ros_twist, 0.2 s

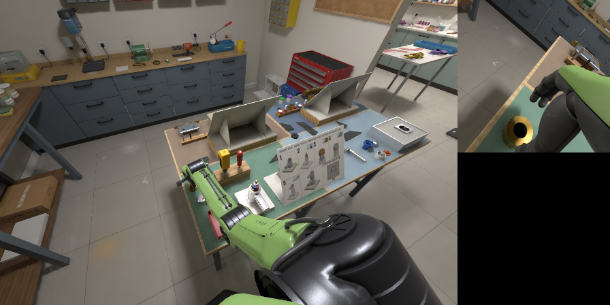R 649 -160 73, 0 0 -100, 100 -1 0, 67, tips 15 6 124, 23 88 126, 6 88 125, -10 41 66. Base. Head -33 46. Camera 118 -44 805, 58 -38 -72, -55 -84 0

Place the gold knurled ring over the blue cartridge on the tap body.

twist: {linear: {x: -0.005, y: 0.001, z: -0.014}, angular: {x: 0.01, y: 0.02, z: 0.00}}
gripper: {position: 0.067}
thumb: {thumb_x: 0.000, thumb_y: 0.000, thumb_z: 0.000}
index: {index_x: 0.000, index_y: 0.000, index_z: 0.000}
middle: {middle_x: 0.000, middle_y: 0.000, middle_z: 0.000}
ring: {ring_x: 0.000, ring_y: 0.000, ring_z: 0.000}
cmd_vel: {linear: {x: 0.000, y: 0.000}, angular: {z: 0.00}}
head: {pan: 0.00, tilt: 0.00}
